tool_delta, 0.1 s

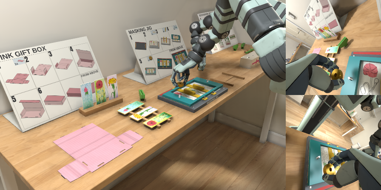R 288 434 1243, 0 100 0, 4 0 -100, 22, tips 13 21 104, 20 56 105, 5 55 105, -8 36 47. L 158 433 1029, -1 100 0, 97 1 25, 22, tips 13 -21 104, 20 -55 105, 5 -56 104, -8 -37 47. Base. Camera 531, 0 43 90, 100 0 0

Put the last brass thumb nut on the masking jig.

R511518494500500465486t502518495i499489497m500492496r500500500 L500499501499500500485t501483495i499509498m500508497r500500500 B500500500
